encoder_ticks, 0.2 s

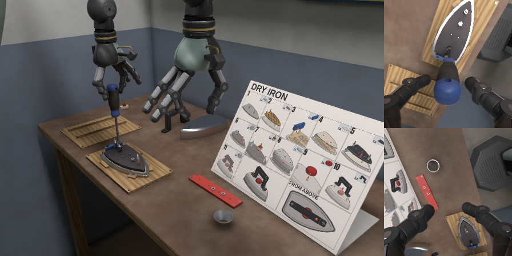R joints 125 63 -133 134 -72 3 1, 380 -311 304, 0 0 -100, -90 43 0, 36, tips 0 -28 145, 23 102 130, 0 26 146, -23 102 129. L joints 114 11 -134 112 -46 8 -165, 459 73 239, 2 0 -100, -99 -17 -2, 45, tips 0 32 145, 23 -95 135, 0 -31 147, -23 -97 134. Torso joints 900. Base. Camera -101 -686 550, 70 57 -43, 63 -78 -1
3472,2769,540,3572,1227,2087,2056,36,0,-28,145,23,102,130,0,26,146,-23,102,129,3350,2175,523,3323,1521,2136,165,45,0,32,145,23,-95,135,0,-31,147,-23,-97,134,900,0,0,2048

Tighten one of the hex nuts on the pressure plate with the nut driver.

3472,2769,540,3572,1227,2088,2056,36,0,-28,145,23,102,129,0,26,146,-23,103,129,3348,2177,521,3321,1523,2137,161,46,0,33,145,23,-101,131,0,-31,146,-23,-102,130,900,0,0,2048
